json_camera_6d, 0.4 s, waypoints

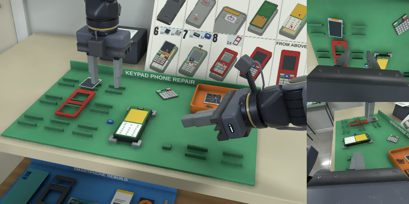R 71 37 722, -81 17 56, 43 -46 77, 0. L -111 -52 852, -2 86 52, 95 17 -26, 48. Camera 468, 2 -85 -52
{"right": {"position": [0.071, 0.037, 0.722], "rotation": [-0.392, -0.870, -0.300, 0.434, -0.463, 0.773], "gripper": 0.000}, "left": {"position": [-0.111, -0.052, 0.852], "rotation": [0.309, -0.486, 0.818, 0.951, 0.173, -0.257], "gripper": 0.048}}

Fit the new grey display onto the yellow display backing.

{"right": {"position": [0.071, 0.037, 0.722], "rotation": [-0.392, -0.870, -0.301, 0.434, -0.463, 0.773], "gripper": 0.001}, "left": {"position": [-0.153, -0.074, 0.909], "rotation": [0.340, -0.485, 0.806, 0.940, 0.189, -0.283], "gripper": 0.048}}
